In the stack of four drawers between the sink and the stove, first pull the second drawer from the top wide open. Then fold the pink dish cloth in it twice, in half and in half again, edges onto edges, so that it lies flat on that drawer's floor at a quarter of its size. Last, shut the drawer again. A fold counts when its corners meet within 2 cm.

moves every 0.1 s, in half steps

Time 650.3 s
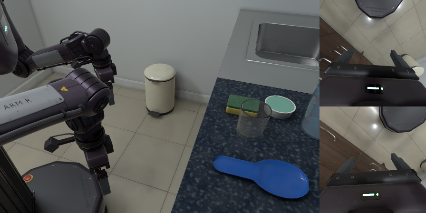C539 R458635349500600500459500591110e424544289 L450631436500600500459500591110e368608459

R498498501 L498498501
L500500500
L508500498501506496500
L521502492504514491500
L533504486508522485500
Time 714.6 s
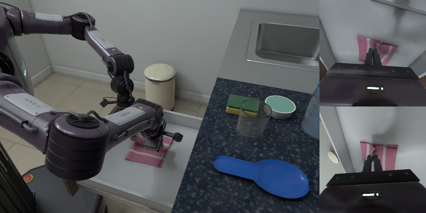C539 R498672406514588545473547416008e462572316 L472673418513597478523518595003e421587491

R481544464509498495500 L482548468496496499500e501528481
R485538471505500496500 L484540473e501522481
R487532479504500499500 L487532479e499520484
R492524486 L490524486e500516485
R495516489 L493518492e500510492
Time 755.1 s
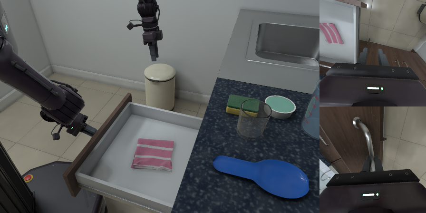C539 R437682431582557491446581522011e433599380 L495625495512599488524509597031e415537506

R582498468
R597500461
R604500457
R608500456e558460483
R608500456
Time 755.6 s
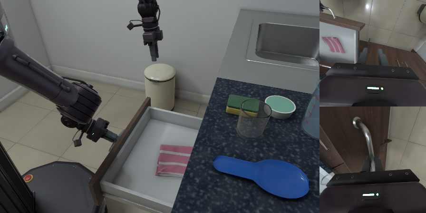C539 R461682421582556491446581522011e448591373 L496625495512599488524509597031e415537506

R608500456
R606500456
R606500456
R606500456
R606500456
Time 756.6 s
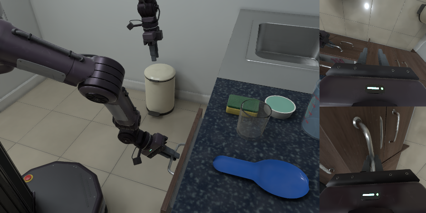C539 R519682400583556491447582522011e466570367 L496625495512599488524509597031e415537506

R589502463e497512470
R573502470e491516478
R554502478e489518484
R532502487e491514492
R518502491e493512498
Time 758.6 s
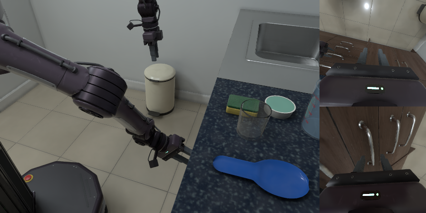C539 R527673392582556491446582521045e468566350 L496625495512599488524509597031e415537507

R440456507
R448464507
R462474507
R476484505
R490492501
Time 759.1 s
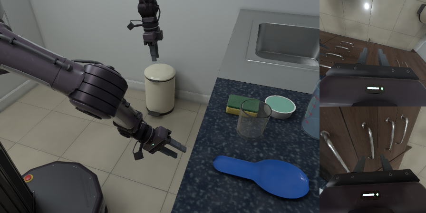C539 R519667393582556491446582521045e469563346 L496625495512599488524509597031e415537506

hold
R498498501
hold
hold
hold
R496498501
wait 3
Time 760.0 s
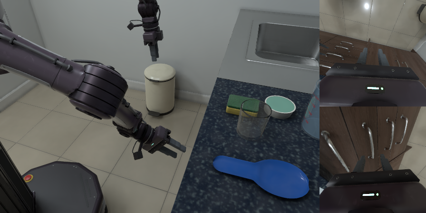C539 R518667394582556491446582521045e469563345 L496625495512599488524509597031e415537506

hold
hold
hold
hold
hold
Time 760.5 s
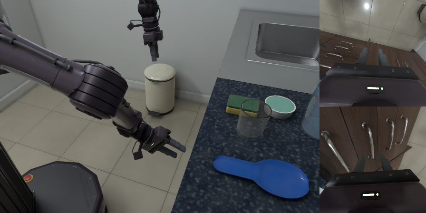C539 R518667394582556491446582521045e469563345 L496625495512599488524509597031e415537506

done
